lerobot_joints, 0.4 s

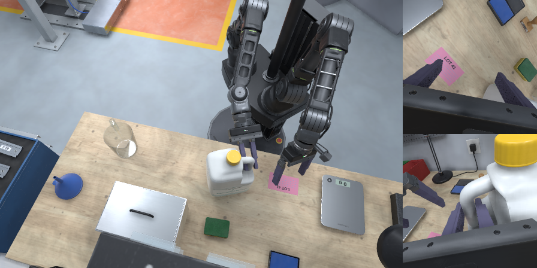R joints -76 45 -30 90 89 22 90, 435 403 1116, 30 84 -44, 94 -34 -1, 24. L joints 55 -27 15 119 -14 53 47, 323 498 1079, 24 28 -93, 97 -14 20, 110. Torso joints 530. Camera 751 589 1983, -24 -40 -89, -86 51 0
{"right_j1.pos": -76.0, "right_j2.pos": 44.7, "right_j3.pos": -30.3, "right_j4.pos": 90.4, "right_j5.pos": 89.4, "right_j6.pos": 22.4, "right_j7.pos": 89.6, "right_grip.pos": 22, "left_j1.pos": 54.8, "left_j2.pos": -26.8, "left_j3.pos": 15.2, "left_j4.pos": 119.1, "left_j5.pos": -13.5, "left_j6.pos": 52.9, "left_j7.pos": 46.6, "left_grip.pos": 100, "t1.pos": 529.8}

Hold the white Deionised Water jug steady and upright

{"right_j1.pos": -72.1, "right_j2.pos": 37.8, "right_j3.pos": -32.0, "right_j4.pos": 95.5, "right_j5.pos": 85.5, "right_j6.pos": 28.0, "right_j7.pos": 84.6, "right_grip.pos": 0, "left_j1.pos": 47.7, "left_j2.pos": -28.7, "left_j3.pos": 16.6, "left_j4.pos": 122.3, "left_j5.pos": -17.1, "left_j6.pos": 55.9, "left_j7.pos": 32.2, "left_grip.pos": 64, "t1.pos": 530.2}
